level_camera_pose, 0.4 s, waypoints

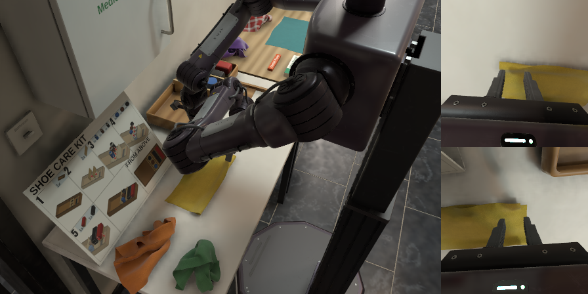R -53 966 888, 13 99 -5, 41 0 91, 32. L 37 967 844, -13 99 5, -41 -1 -91, 33. Base. Camera 1781, 0 74 67, 100 0 0
R487742472513599495541500591032 L509742461487599505459499409033 B500500500

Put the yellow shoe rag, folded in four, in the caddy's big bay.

R486749470513599495541500591036 L509749461
